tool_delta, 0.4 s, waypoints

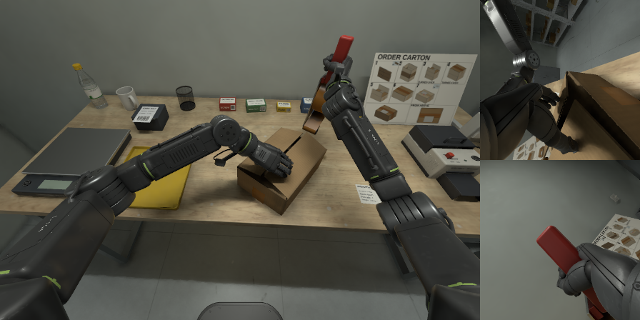R 263 226 619, -45 -10 89, 88 -20 43, 0, tips 10 45 91, 18 31 74, 3 28 69, -7 21 68, -17 33 84. L 99 443 358, 40 82 42, -76 4 65, 72, tips 10 3 104, 16 -83 105, 3 -82 105, -11 -82 103, -23 -83 89. Base. Head 0 49. Camera 1452, 0 75 66, 100 0 0

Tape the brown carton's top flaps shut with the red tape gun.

R460491496501499495500t499522482i499495496m502495498r500499499l501500500 L510502514500500500499t505500501i502502500m500500500r500500500l500500500 B500500500 E495500
